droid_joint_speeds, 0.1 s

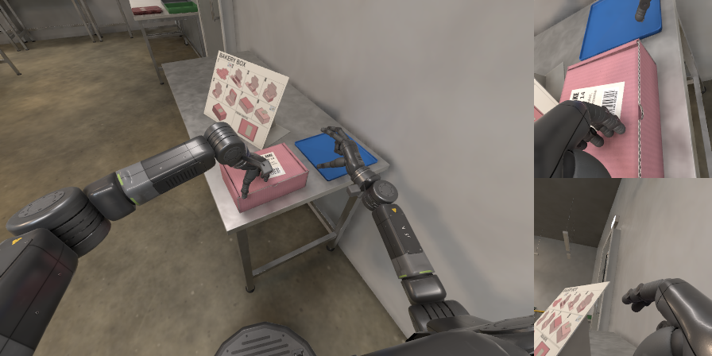R joints 8 25 5 91 -61 19 116, 574 -311 951, 78 49 -38, 54 -22 81, 96, tips 15 -12 123, 24 106 124, 6 106 125, -10 41 65, -21 39 59. L joints 73 11 -78 81 60 -67 22, 505 -74 901, -8 10 -99, -67 73 13, 86, tips 15 2 124, 21 -96 125, 4 -102 125, -12 -96 122, -28 -96 107. Torso joints 312. Base. Head -12 46. Camera 83 -19 1402, 66 -14 -74, -21 -98 0

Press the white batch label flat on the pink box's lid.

[0.37, -0.28, 0.07, -0.58, 0.02, 0.29, -0.38, 0.00, 0.000, 0.000, 0.000, 0.000, 0.000, 0.000, 0.000, 0.000, 0.000, 0.000, 0.000, 0.000, 0.000, 0.000, 0.000, 0.01, 0.00, 0.00, 0.01, 0.00, -0.01, 0.00, 0.26, 0.000, 0.000, 0.000, 0.000, 0.000, 0.000, 0.001, 0.012, 0.001, 0.000, 0.000, 0.000, 0.000, 0.000, 0.000, -0.003, 0.000, 0.000, 0.00, 0.00, 0.00]
